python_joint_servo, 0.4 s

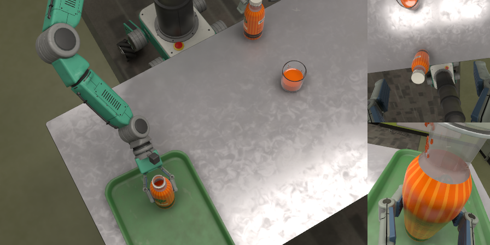R joints 89 45 48 70 -7 28 -51, 752 -501 840, 90 -13 -42, -15 -99 0, 64. L joints 146 -5 33 96 -17 -54 41, 471 52 1061, 0 0 -100, 0 -100 0, 116. Torso joints 318. Camera 1226 -614 2465, -36 17 -92, 55 83 -6
right.servo_j([1.558, 0.785, 0.840, 1.228, -0.126, 0.487, -0.890])
right.gripper.move(0.064)
left.servo_j([2.556, -0.092, 0.575, 1.679, -0.300, -0.934, 0.716])
left.gripper.move(0.116)
torso.move(0.318)

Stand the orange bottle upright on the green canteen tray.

right.servo_j([1.551, 0.784, 0.844, 1.222, -0.134, 0.486, -0.883])
right.gripper.move(0.055)
left.servo_j([2.556, -0.091, 0.576, 1.680, -0.300, -0.933, 0.716])
